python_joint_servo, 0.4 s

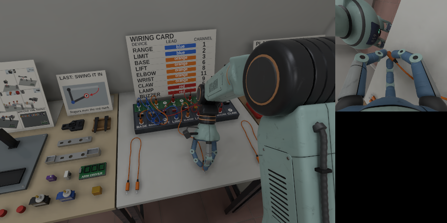R joints 4 25 103 9 82 2, 305 13 45, -65 18 -74, 73 -12 -68, 13, tips 0 -19 147, 11 3 144, -12 3 144. Torso joints 146. Base. Camera 63 195 598, 68 -13 -72, -19 -98 0
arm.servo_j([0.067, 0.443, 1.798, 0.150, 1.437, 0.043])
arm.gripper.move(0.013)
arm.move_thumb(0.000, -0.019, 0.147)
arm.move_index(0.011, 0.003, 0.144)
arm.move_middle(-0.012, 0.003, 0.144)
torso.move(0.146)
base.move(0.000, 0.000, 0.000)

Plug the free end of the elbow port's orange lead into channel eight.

arm.servo_j([0.186, 0.254, 1.779, 0.298, 1.364, -0.249])
arm.gripper.move(0.000)
arm.move_thumb(0.000, -0.019, 0.146)
arm.move_index(-0.001, 0.002, 0.139)
arm.move_middle(0.000, 0.002, 0.139)
